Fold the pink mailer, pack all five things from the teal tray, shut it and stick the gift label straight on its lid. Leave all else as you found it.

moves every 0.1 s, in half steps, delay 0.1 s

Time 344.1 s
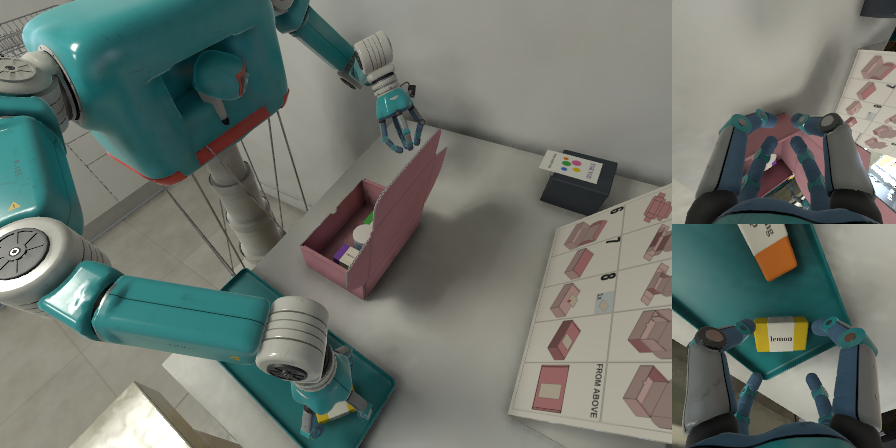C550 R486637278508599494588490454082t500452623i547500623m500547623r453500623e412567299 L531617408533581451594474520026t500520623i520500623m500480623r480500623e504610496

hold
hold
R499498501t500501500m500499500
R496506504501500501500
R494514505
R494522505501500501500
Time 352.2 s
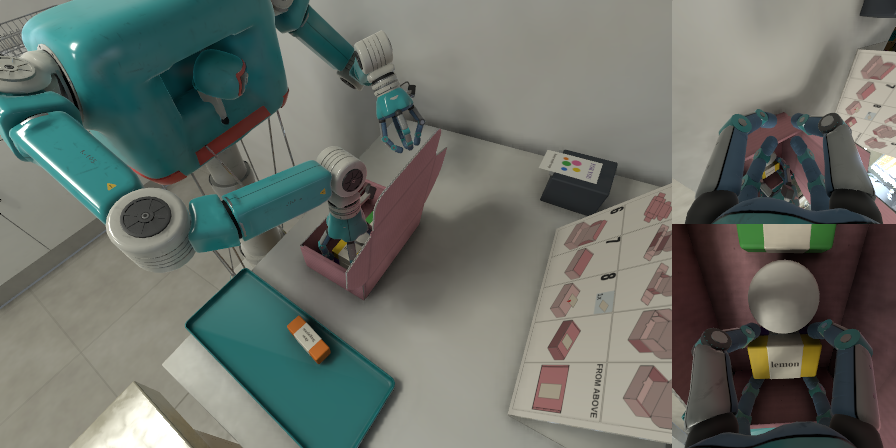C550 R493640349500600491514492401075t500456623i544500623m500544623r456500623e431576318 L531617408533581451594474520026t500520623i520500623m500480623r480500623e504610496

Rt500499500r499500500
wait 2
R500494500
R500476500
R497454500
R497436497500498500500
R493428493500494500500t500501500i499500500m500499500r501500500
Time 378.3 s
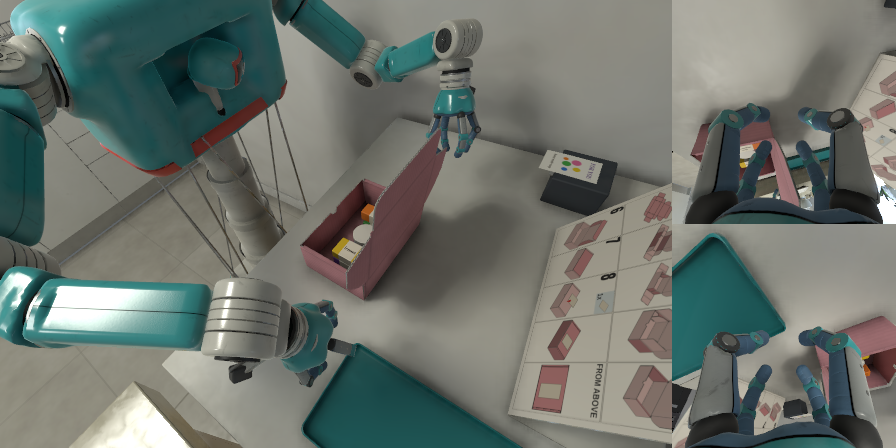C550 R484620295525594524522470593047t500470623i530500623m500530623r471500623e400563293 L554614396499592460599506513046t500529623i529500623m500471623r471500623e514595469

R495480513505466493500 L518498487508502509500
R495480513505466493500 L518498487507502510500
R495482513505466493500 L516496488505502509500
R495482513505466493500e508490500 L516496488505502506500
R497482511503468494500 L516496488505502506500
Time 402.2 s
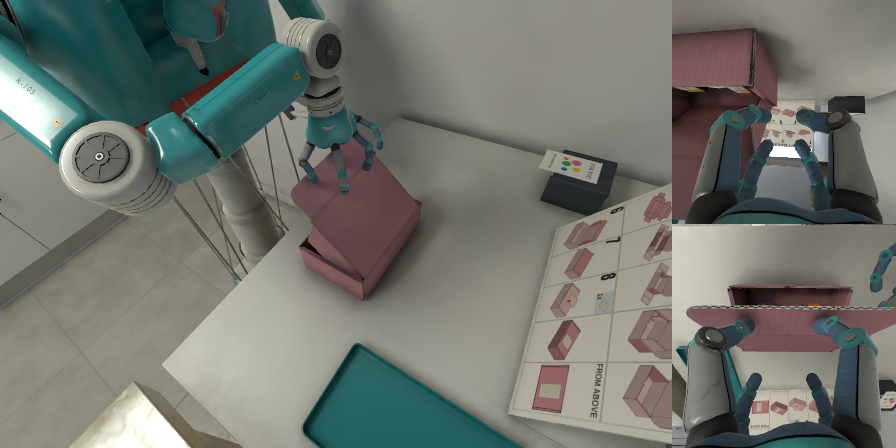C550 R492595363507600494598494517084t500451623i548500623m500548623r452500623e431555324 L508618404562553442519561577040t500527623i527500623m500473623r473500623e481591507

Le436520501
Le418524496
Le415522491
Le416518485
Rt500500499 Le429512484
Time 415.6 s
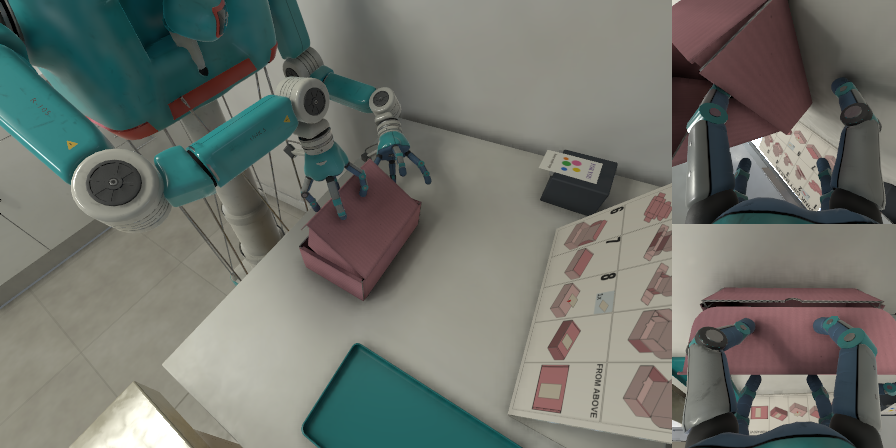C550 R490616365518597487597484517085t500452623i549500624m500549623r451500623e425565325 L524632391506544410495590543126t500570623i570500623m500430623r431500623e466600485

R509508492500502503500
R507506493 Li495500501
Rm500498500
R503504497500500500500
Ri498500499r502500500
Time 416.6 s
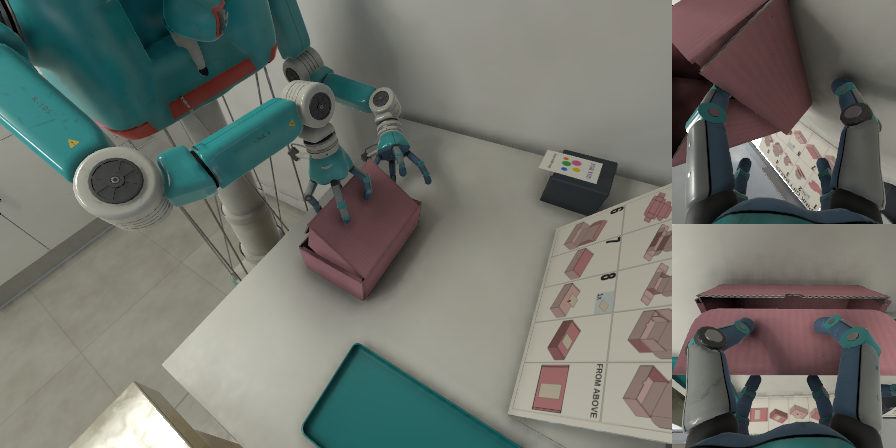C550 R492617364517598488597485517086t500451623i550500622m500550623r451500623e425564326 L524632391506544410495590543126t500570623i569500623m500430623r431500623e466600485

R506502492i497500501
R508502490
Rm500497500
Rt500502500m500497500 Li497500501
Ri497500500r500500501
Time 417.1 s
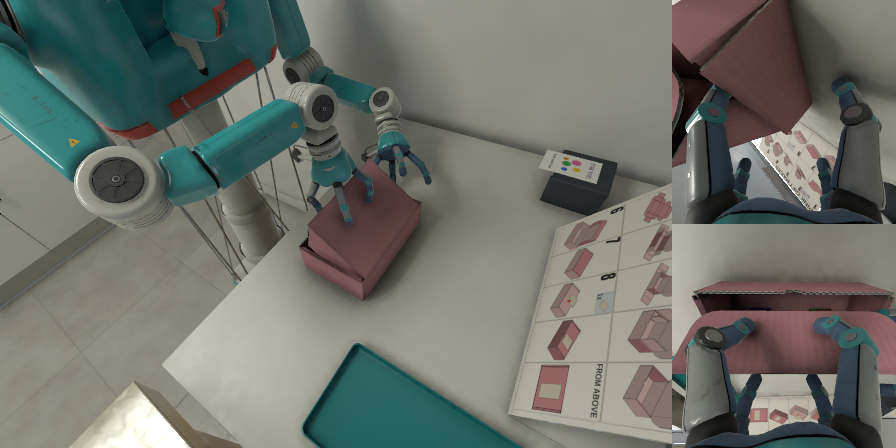C550 R492617363517598488597485517085t500451623i549500623m500549623r452500623e426564326 L524632391506543410495590543126t500570623i569500623m500430623r431500623e466600485

Rr499500500
Ri496500500
Rt500502501 L500504506
L501502510
L504500513
Rt500502500 L504502516
Rt500502500 L505502517i498500501
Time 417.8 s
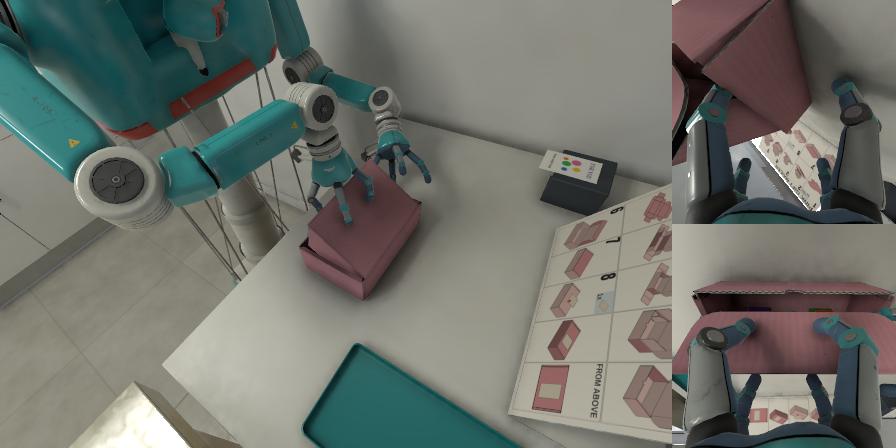C550 R493617363517598488597485517084t500451624i549500623m500549623r451500623e426564326 L524632391507544410495590543126t500570623i569500623m500430623r431500623e466600486

L505500520
R502500496 L505502520
L503504519
L505504517
Rr502500501 L505504517
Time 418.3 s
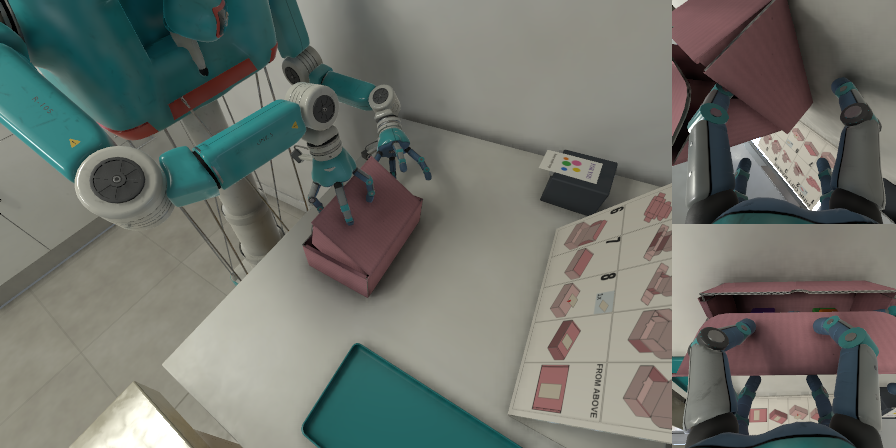C550 R493617363517598488597485517083t500452624i549500623m500549623r450500623e426564326 L524631394507543410495590543126t500570623i569500624m500430623r431500623e465600488

L504504516i499500500
Rt500500499
Rr502500500
Rm500498499r502500500 L502506511
hold
Rr502500500
Rm500499500 L501498501500500500500
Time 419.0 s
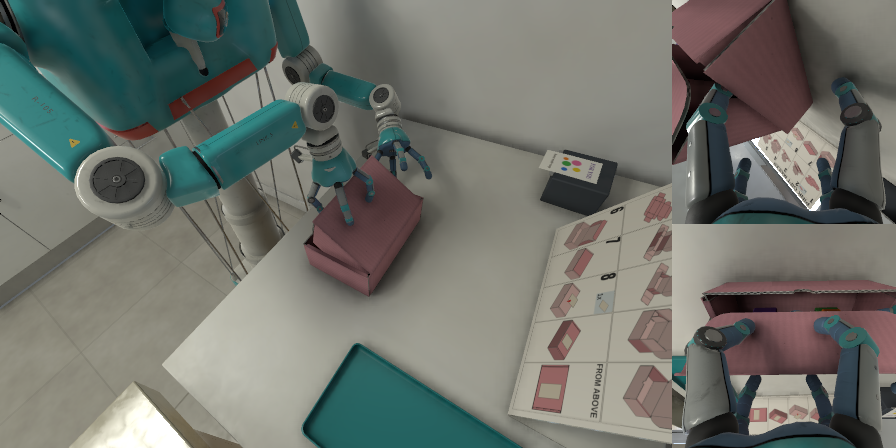C550 R493617363517598488597485518083t500452623i550500623m500547623r451500623e426564326 L525632394507543410495590543126t500570623i570500623m500430623r431500623e465600488

L498496504501502499500
Rt500500501 L498492510502504496500
Ri495500501m500500501 L498490513502504496500i499500500
Rr503500500 L499490514
L502490514
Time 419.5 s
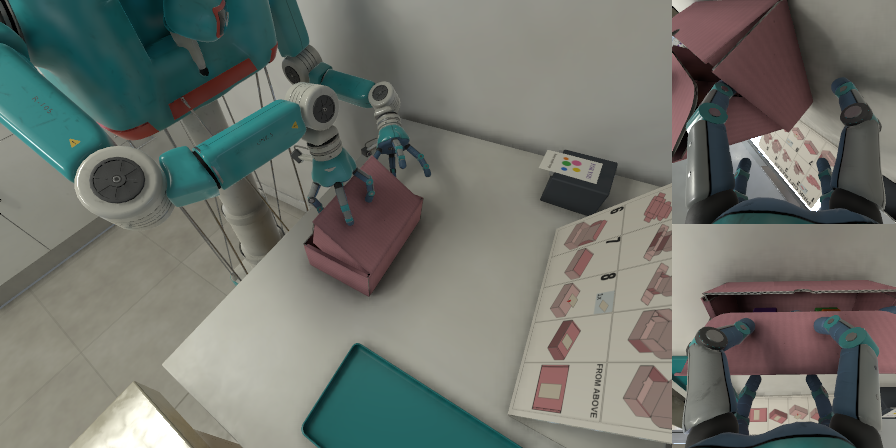C550 R493617363517598488597485517083t500451623i550500623m500548623r451500623e426564326 L524630396507544410496590544126t500570623i569500623m500430623r431500623e465600489

L505490514
Ri494500500 L504492510i499500500
Rm500501500 L501496504
hold
Li501500500
hold
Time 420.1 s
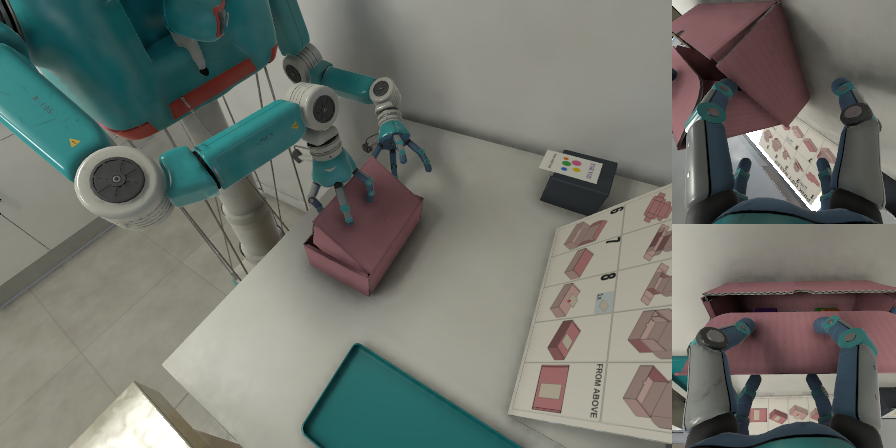C550 R493617363517598488597485518084t500451624i549500624m500549623r451500623e426564326 L525629398507544410496590544126t500570623i569500623m500430623r431500623e465599491

hold
Rt500500499i494500499 Li501500500
Rr504500500
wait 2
L500498497
Ri493500500
L499500499
Rt500501501 L499502499
L499502499i499500500
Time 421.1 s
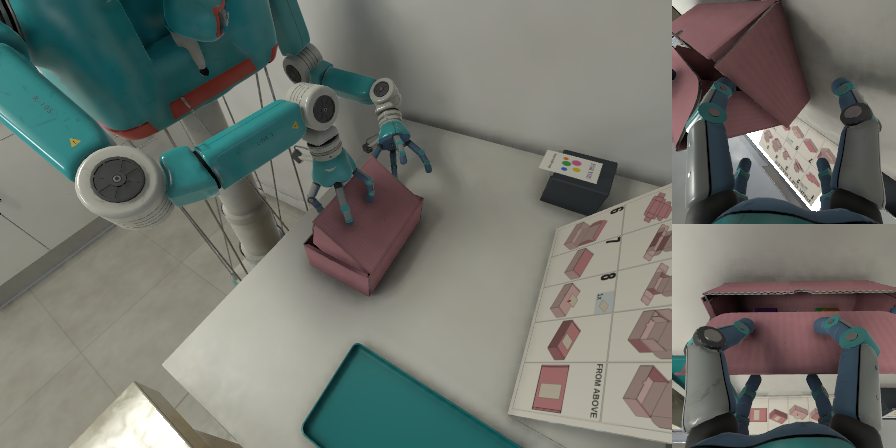C550 R493618363517598487597485518085t500451623i549500623m500549623r451500623e426564326 L525630398507544410496590543126t500570623i570500623m500430623r431500623e465599491

hold
Rr504500500 L499502501
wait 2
Ri493500500
R500502497497502497500
R497506500496502493500i492500500 L500502500
R494508500496500493500r504500500 Li499500501
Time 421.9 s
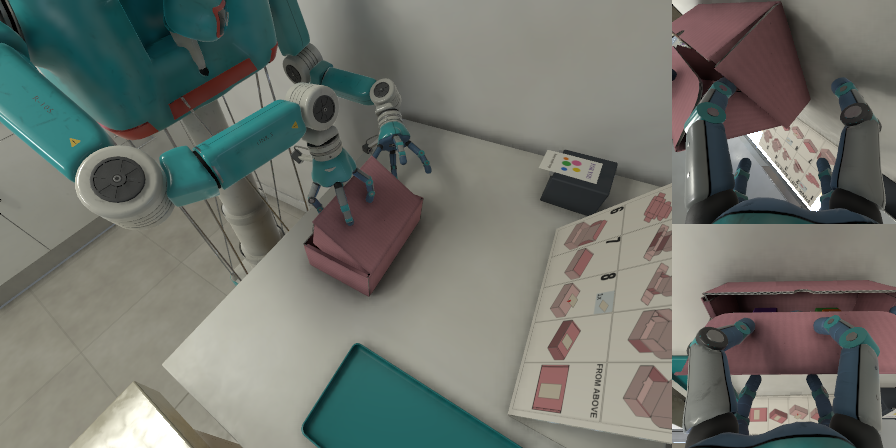C550 R493618363518597487597485518084t500451623i549500623m500549623r451500623e426564326 L525630398506543410496590543126t500570623i570500623m500430623r431500623e465599491

R494508500495500491500t500501499r505500500
R494510500495502491500
R494512500495502491500
R494514500495502494500t500499500i495500501m500499500
R500496497501502501500
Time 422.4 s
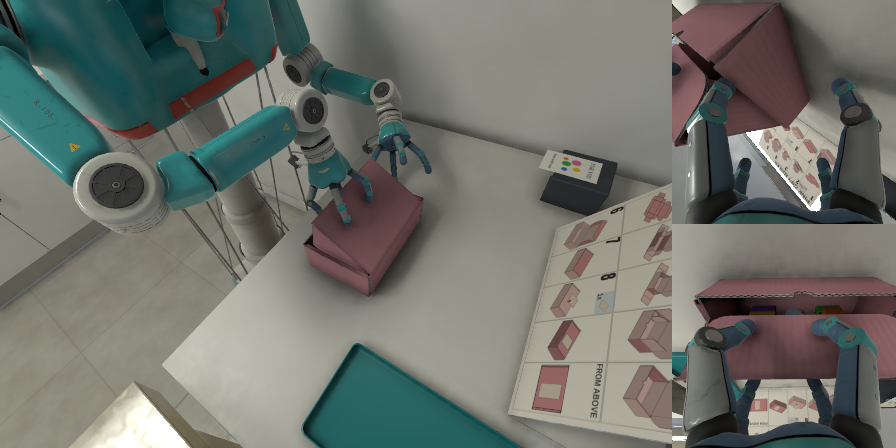C550 R492619364526595482595477519084t500452623i546500623m500550623r450500623e423566325 L525630398506543410496590543126t500570623i570500623m500430623r431500623e465599491

Ri497500501r507500501
Rr508500500
Ri497500500
Rr507500500 Li498500500
hold
Ri497500500 L500498500500500500500
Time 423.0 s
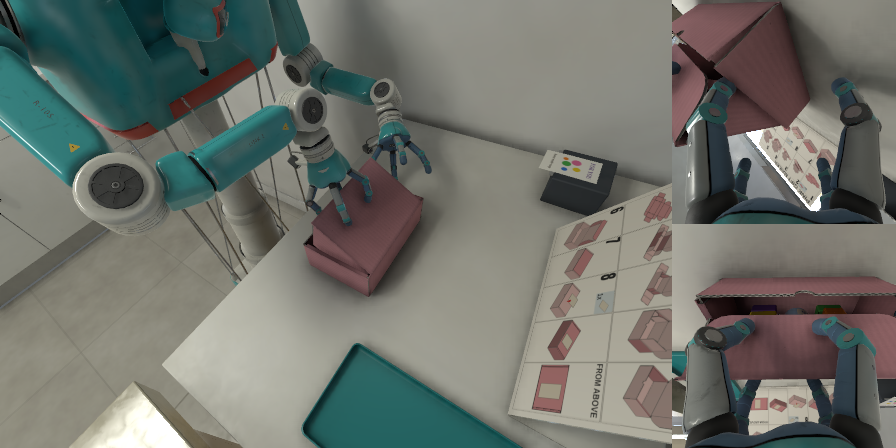C550 R492619363526595482596478519085t500451623i547500624m500549623r451500623e424566325 L525630398506543410496590543126t500570623i570500623m500430623r431500623e465599491

L500496503501500499500
Ri498500499r507500500 L503494506502500496500
L504494510
Rr508500500 L508494517
L510492523
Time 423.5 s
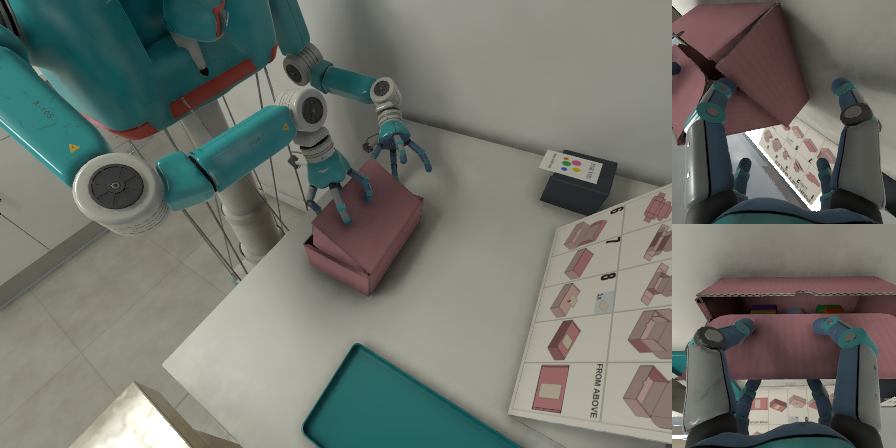C550 R492619363526595482596478519085t500451623i548500623m500549623r451500623e424566325 L526629399507544410496590544126t500570623i570500623m500430623r431500623e465599492

L508490520i499500501
L506490519i501500500
L505492514
Rt500500501r507500501 L502496509
hold
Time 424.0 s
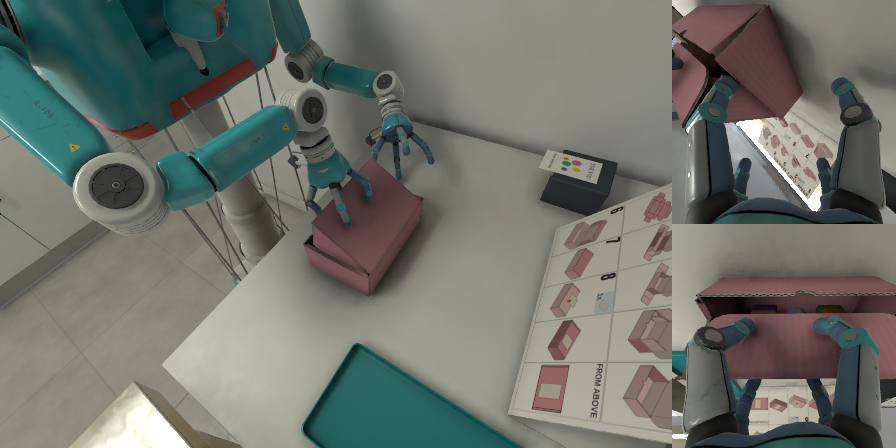C550 R492619363526595482596478519085t500451623i549500623m500549623r451500623e424566325 L528628404507544410497590544126t500570623i569500623m500430623r431500623e466599495

Ri497500501
Rt500501500
R500500500r507500500
R500502500500500500500
R500504503
R500504503499502499500
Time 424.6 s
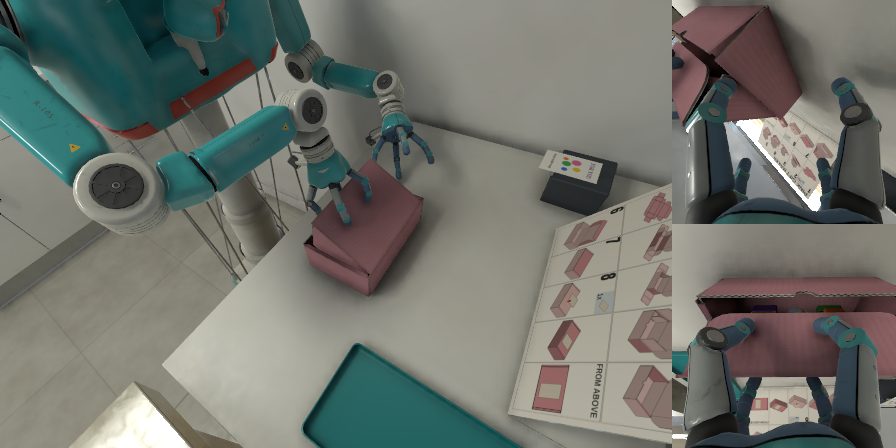C550 R492619363526595482596478519084t500451624i549500624m500549623r452500624e424566326 L528628404507544410497590544126t500570623i570500623m500430623r431500623e466599495

R498506504i497500500
R500506506
R500506506500500497500t500501499r507500499
R498506504499500496500
R499506501497500494500i497500499
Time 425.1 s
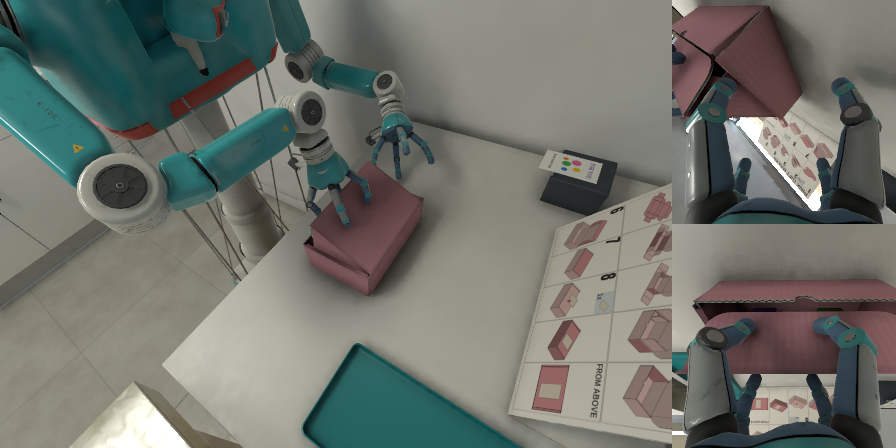C550 R491621364527594480595477519084t500451623i549500624m500549623r451500624e423567326 L528628404507544410497590544126t500570623i570500623m500430623r431500623e466599495

R499506501497502494500
R499506501497502494500
R497506503497500494500
R497506503497500494500i496500500r506500500
R497506503497502494500t500501501
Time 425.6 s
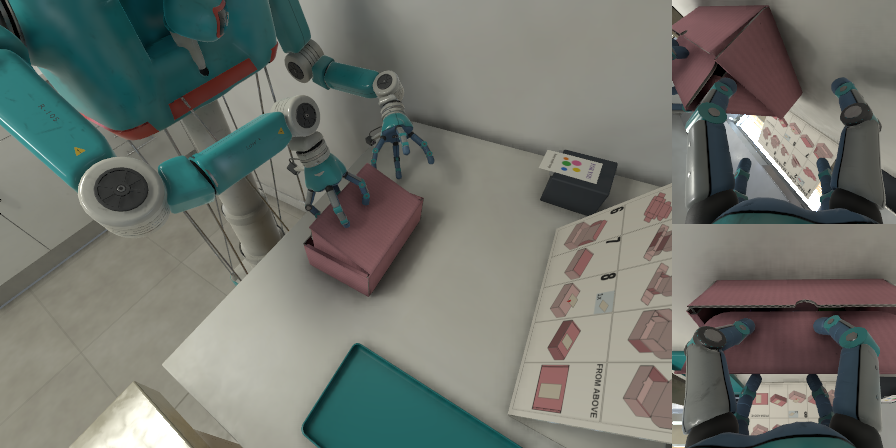C550 R491623365532592477594473520084t500451623i549500623m500549623r452500623e422569326 L528628404507544410497590544126t500570623i570500623m500430623r431500623e466599495

R497504503497502494500
hold
hold
hold
R500496500505500506500
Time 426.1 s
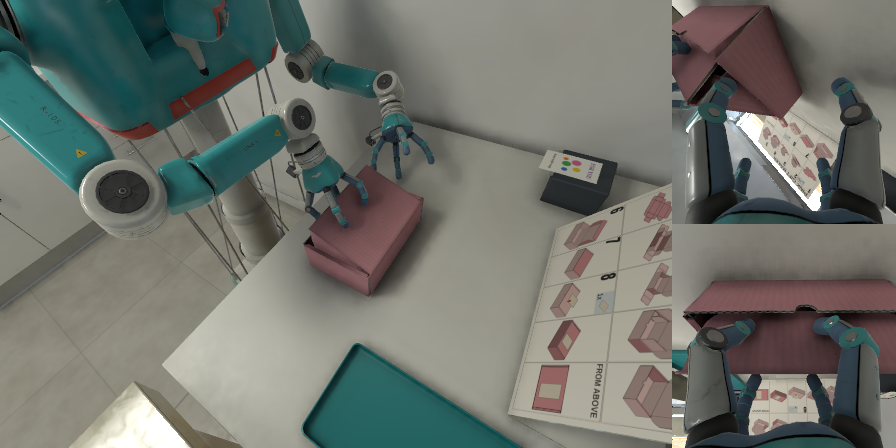C550 R491624365535590475593470521084t500451623i549500623m500549623r451500623e421570327 L528628404507544410497590544126t500570623i570500623m500430623r431500623e466599495

R499494501511498515500
R499494501515498522500i497500501
R499494501517498525500i497500501
R500492500519500526500
R499494501520500528500
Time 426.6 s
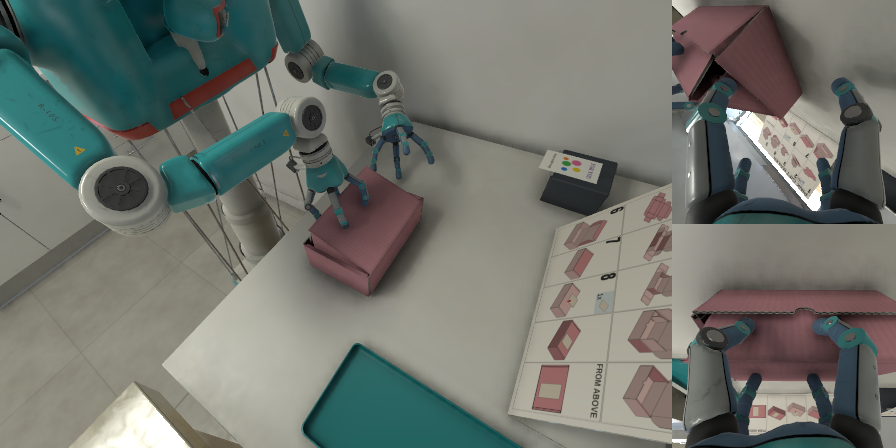C550 R490623365522596484596481520085t500452624i547500623m500550623r452500623e423568327 L528628404507544410497590544126t500570623i570500623m500430623r431500623e466599495

R498496504519500526500t500499500i502500500r505500501
R497498506516500523500
R496502504515500519500m500498500
R496506504511500515500
R496508504508500512500m500499500r504500500
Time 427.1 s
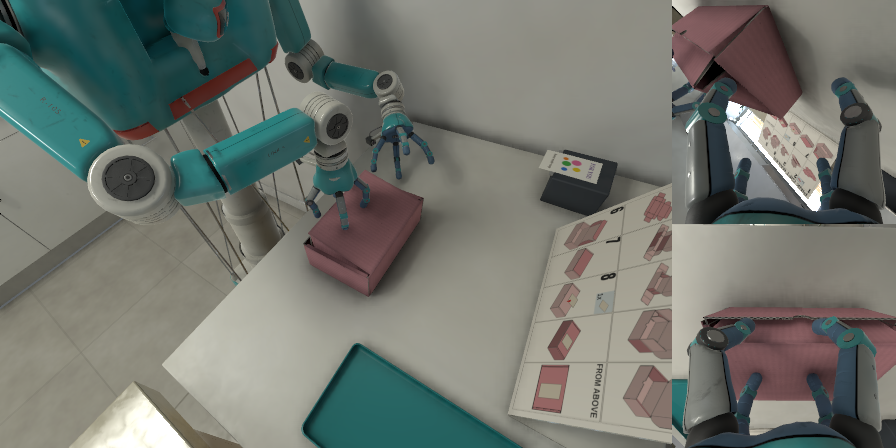C550 R489623366500600500598500518084t500451624i548500624m500549623r452500624e427566330 L528628404507544410497590544126t500570623i570500623m500430623r431500623e466599495

R497510503
R497512503504500504500m500501500r503500500
R496512501
R497510503r502500500
R497508503r501500500
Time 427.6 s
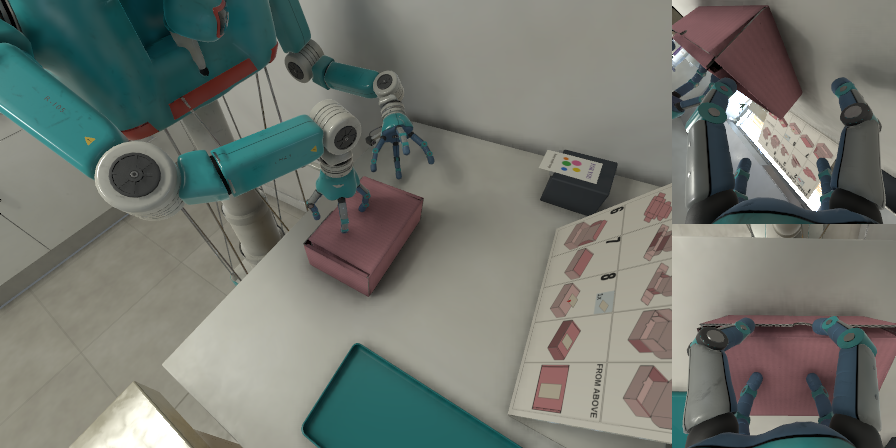C550 R489626366494600504598505519084t500451624i548500624m500549623r453500623e428566331 L528628404507544410497590544126t500570623i570500623m500430623r431500623e466599495

R497506503
R497504503
Rr501500500
Rr500500499
Rr499500500
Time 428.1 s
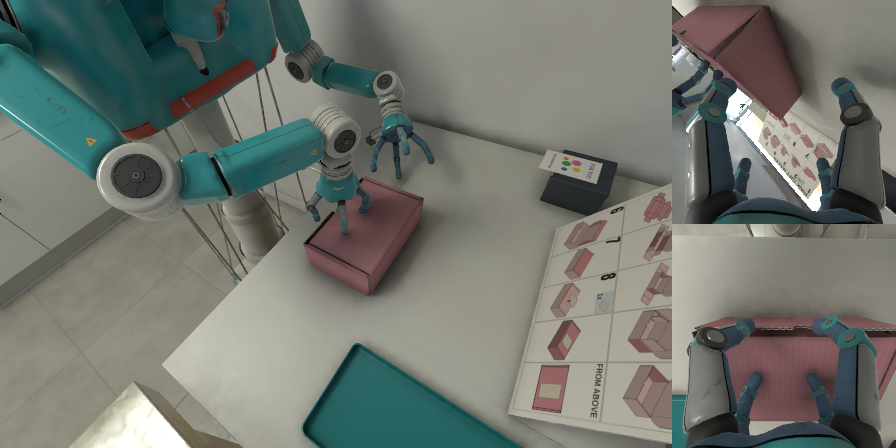C550 R489628367494600504598505518085t500451624i548500624m500549623r453500623e427567332 L528628404507544410497590544126t500570623i570500623m500430623r431500623e466599495

Rm500499500
R499502501
Rr499500500
R499504499r499500500
R499504499r499500500
R499504499r498500500
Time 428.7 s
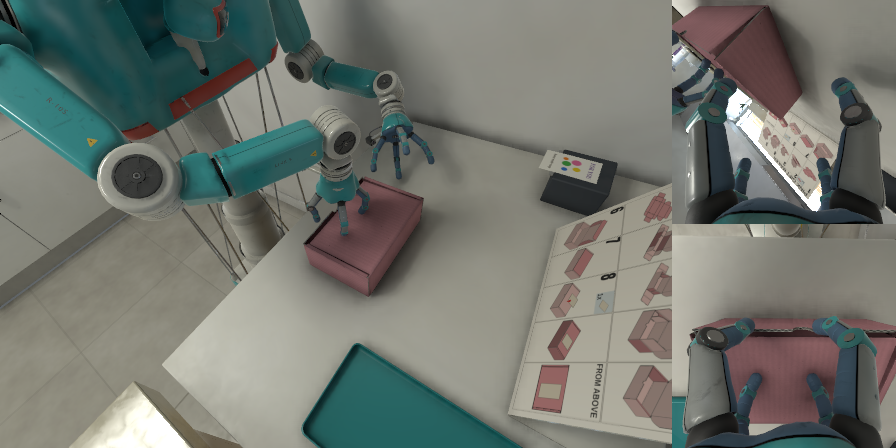C550 R489628367494600504598505519085t500451624i548500624m500549623r452500623e427567332 L528628404507544410497590544126t500570623i570500623m500430623r431500623e466599495

R499506499
R499508499
R500498500r498500501 L500498500
hold
Rr498500501
R499498499r498500501
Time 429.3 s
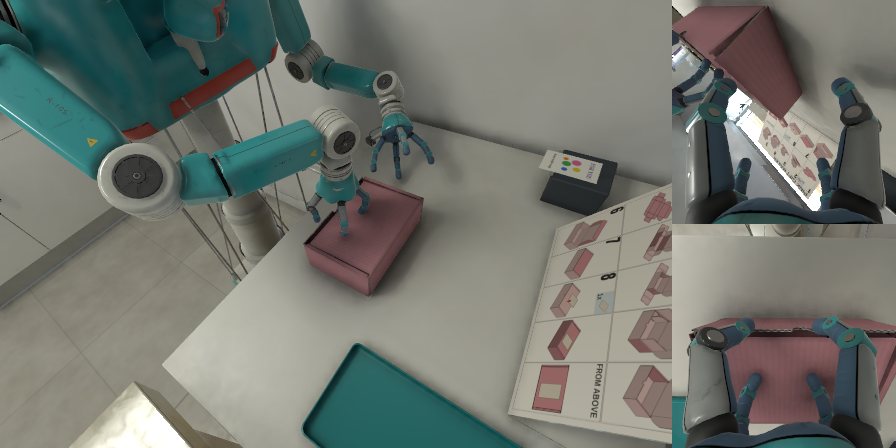C550 R489628367494600504598505518084t500451624i548500624m500549623r452500623e427567332 L528628404507544410497590544126t500570623i570500623m500430623r431500623e466599495

hold
R499500499500500500500
R497494497r498500500 L501490501
R497480497 L504468507
R499464496t500501500r500500499 L512448510499498501500t500498500i499500500m500502500r502500500
R497450494r501500500 L522438507494492503500t500493502i489500503m500511503r511500503
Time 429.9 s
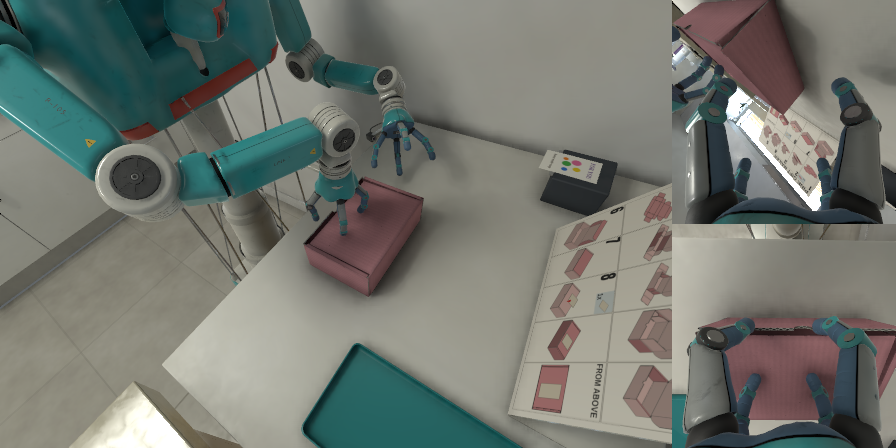C550 R488626366494600504598505518084t500451624i548500624m500548623r450500624e427567332 L528624405507544410496590544126t500570623i570500623m500430623r431500623e467598496

R493444490499500496500t500500499m500499500r500500499 L534438499488486505500t500496500i495500500m500505500r505500500
R488446481496500493500t500505499i493500499m500492500r507500500 L539450489484482509500t500497500m500504500r504500500
R486450472495500491500t500503500i498500500m500497500r504500500 L538462482483480511500t500499499i499500499m500501499r501500499
R484450468495500488500t500507500i490500499m500490499r511500500 L539468481484480509500t500498499i498500499m500503499r503500499
R486450467494500487500t500501500i499500500m500501500r501500500 L538470479483478511500t500492499i497500499m500504499r504500499
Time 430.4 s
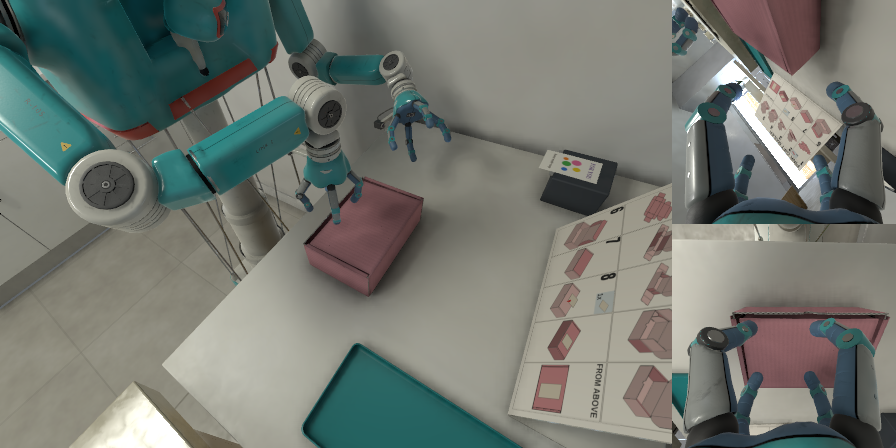C550 R486613361500600501598500518076t500455623i545500623m500544623r455500623e425564324 L538611403517534407484594531113t500564624i563500624m500438624r438500624e469598494

R483454467494500487500m500501500 L538470479483478511500t500496500i496500500m500504500r504500500
R483456467494500487500t500501500i501500500m500502500r499500500 L538470479483478511500t500492500i496500500m500505500r505500500
R483456467495500488500t500501500 L539470481483478511500t500493500i495500500m500506500r505500500e498504456
R483456467495500488500t500501500i499500500m500499500r501500500 L538472479484478509500t500491500i490500500r505500500e498502453
R485456465494500487500t500505499i491500499m500491499r509500499 L538470476484478509500t500493500i490500500m500505500r505500500e499500455
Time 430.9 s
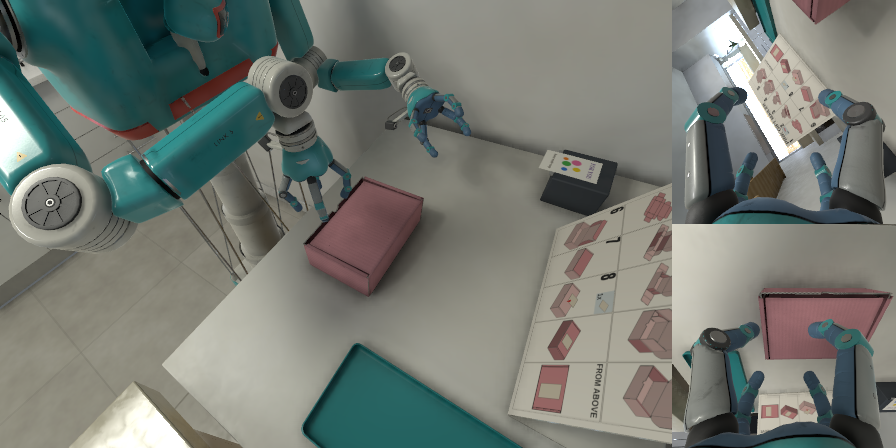C550 R482601352513599495598488519073t500457623i543500623m500543623r457500623e418560314 L549604397533521408470595511096t500554623i557500623m500445623r445500623e469599484

R486456467494500487500t500501500i499500500m500499500r501500500 L538470476483478511500t500494500i491500500m500505500r510500500e501498453
R485454465495500488500t500509499i488500498m500488498r512500498 L541470476481476512500t500495500i495500500m500505500r505500500
R483454464495500488500t500500501i500500501m500500501r500500501 L542468478481476512500t500495500i495500500m500510500r509500500
R483456467494500487500t500505499i493500499m500493499r507500499 L541468476483478511500t500494500i495500500m500506500r505500500
R484458468492500488500t500500501i502500501m500502501r498500501 L541470476484478509500t500494500i490500500m500510500r510500500
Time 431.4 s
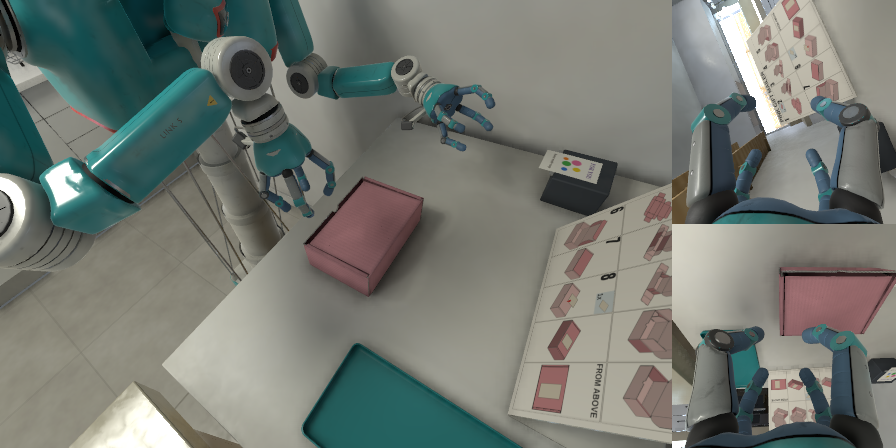C550 R478588341526596489595477520060t500462623i535500623m500536623r464500623e409555304 L562595389552510415460590486076t500544623i545500623m500455623r455500623e470598468

R483456467492500488500 L542472478483478511500i495500500m500505500r505500500
R482454465494500487500i500500501m500500501r500500501 L539470478483478511500t500495500i491500500m500510500r510500500
R482456465495500488500t500504499i494500499m500494499r507500499 L539470478483478511500t500495500i495500500m500505500r505500500
R486462470496500490500t500501500i499500500m500499500r501500500 L532474482485480508500t500495500i495500500m500505500r505500500
R494476484497500494500t500501500i501500500 L517484489491488505500t500495500i496500500m500505500r504500500e508492485
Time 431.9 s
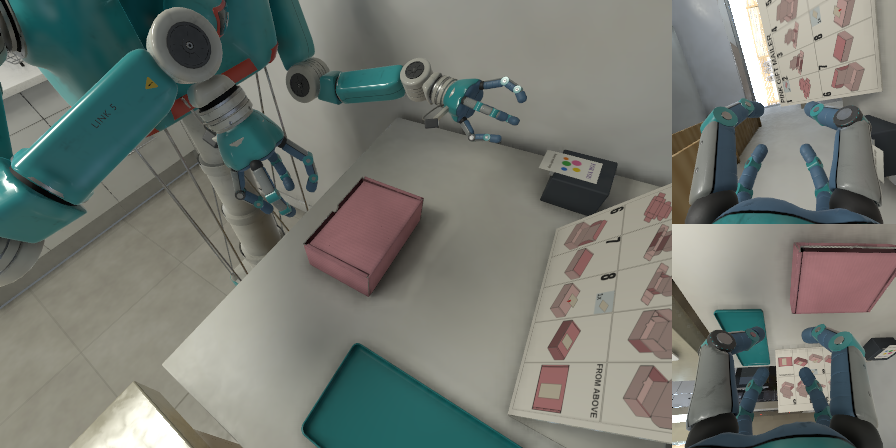C550 R474577332536592484592468521054t500465623i532500623m500533622r468500623e401550297 L573589384567503426457583464060t500536623i536500623m500464623r464500623e472594454

R497490497 L504492499t500493498i490500498m500510498r510500498e515502519
Lt500499500i499500500m500501500r501500500e518506535
R499496501499500499500 L503494500499498501500t500496499i494500499m500505499r505500499e519504526
R495490494 L517484489493490504500t500497501i498500501m500502501r501500501e513494488
R493486490499500496500 L526478481487484506500t500492498i489500497m500511497r511500497e506484456
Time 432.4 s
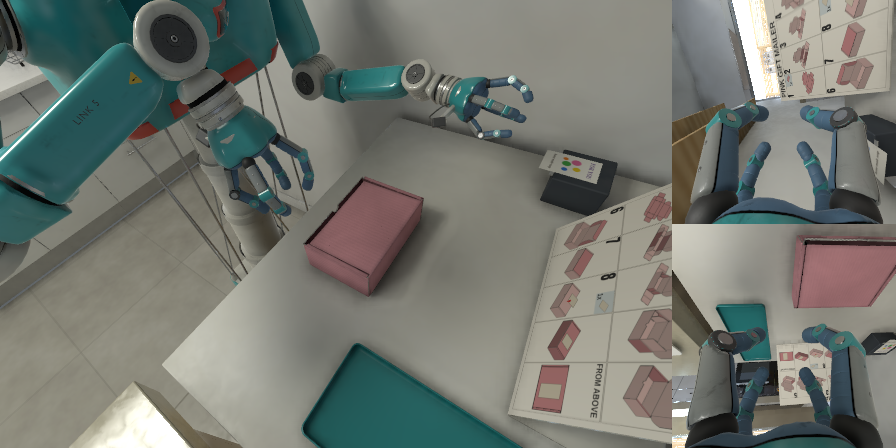C550 R474576331537591483592467522057t500465623i535500623m500535623r465500623e400549297 L575588383570502429457581460049t500531623i530500623m500469622r470500623e476595459

R496488493 L518482487491490505500t500483494i475500490m500525490r525500490e505488473
Lt500496499i493500498m500506498r507500498e510498505
Lt500505502i508500503m500492503r492500503e513504520
L500496500499498501500t500506504i511500506m500489506r489500506e513502518
L515486492493490504500e508492482
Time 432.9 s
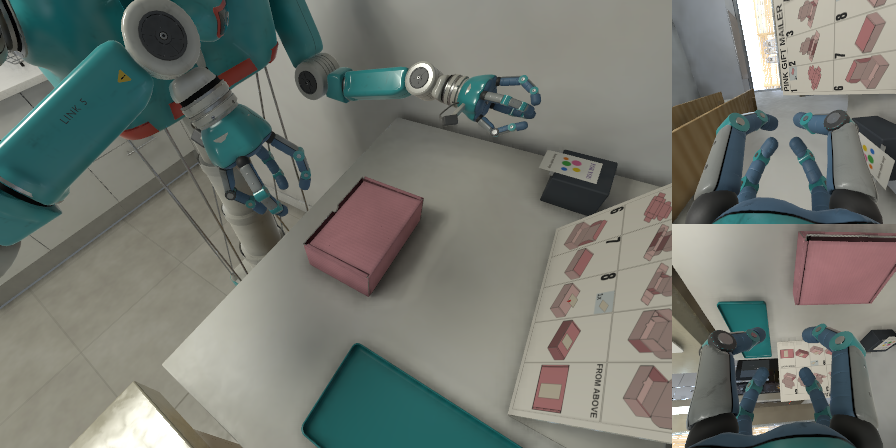C550 R473575330539591483591465522057t500465623i535500623m500535623r465500623e399549296 L579585381574501433457577453037t500526622i524500622m500476622r476500622e479593456

R499496499 L530474486487484506500i500500501m500500501r500500501
L528476486488486508500t500496499i494500498m500506498r506500498
L516484491491490505500t500499500i499500500m500502500r501500500
L506490497497494503500t500499500
hold
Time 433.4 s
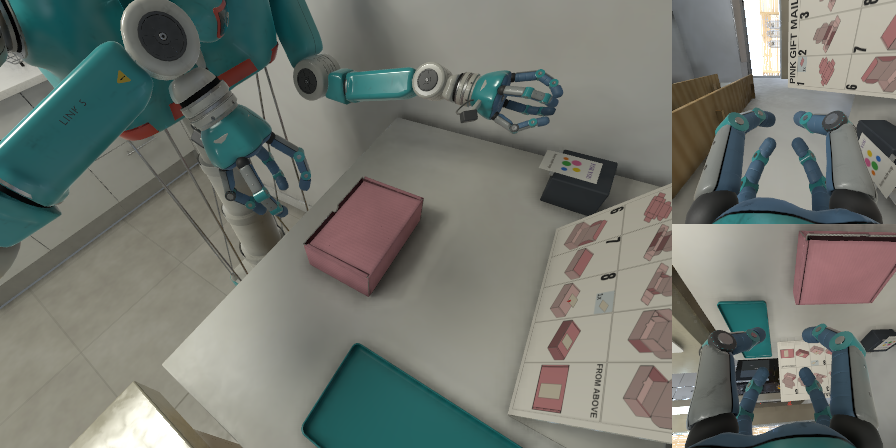C550 R473575330539591483591465522057t500465623i535500623m500535623r465500623e399549296 L585581378581500441459571443033t500524623i523500623m500477623r477500623e479589445

hold
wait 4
L497496503
hold
L499496501
hold
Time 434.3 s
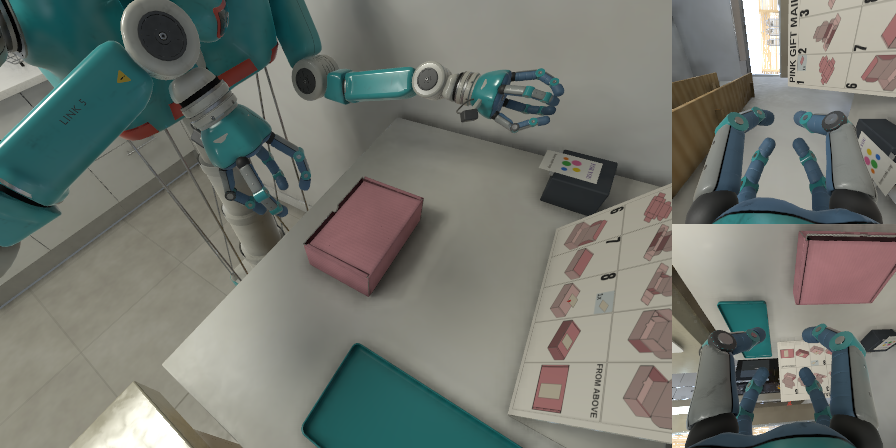C550 R473575330539591483591465522057t500465623i535500623m500535623r465500623e399549296 L585581378581500441459571443034t500524623i523500623m500477623r476500623e479589445

R497496503
R496502501 L501500501
R496514501e499512499 L501510501e503516503
R496524501e500528500 L499524501e501530501
R499534501e501540501 L499536501e500540503
R499542501e500546503 L499542501e501542504
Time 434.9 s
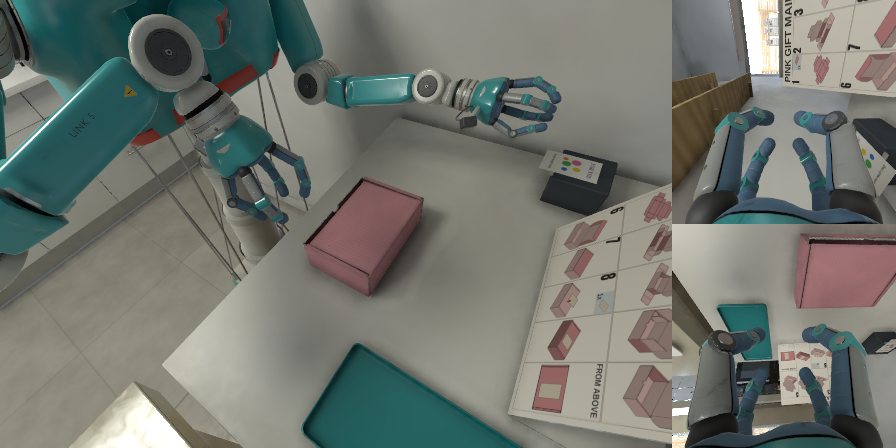C550 R473581330539591483591465522057t500465623i535500623m500535623r465500623e398554296 L585587378581500442459571443034t500524623i523500623m500477623r476500623e479594446

R499550501e499550501 L499550501e503544506
R499544501e500546500 L497542500e501542504
R499538501e501542501 L499536501e501542501
R499536501e503542500 L500536503e500542500
R499538501e501542499 L499538501e500542500
